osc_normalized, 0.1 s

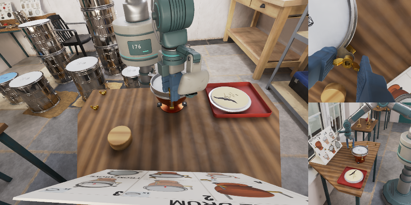R 695 151 156, 0 0 -100, 92 39 0, 39. Base. Camera 1077 107 476, -75 -5 -66, 2 99 -10

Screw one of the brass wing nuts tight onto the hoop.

[0.000, 0.000, 0.000, 0.000, 0.000, 0.000, -0.45, 0.000, 0.000, 0.000]
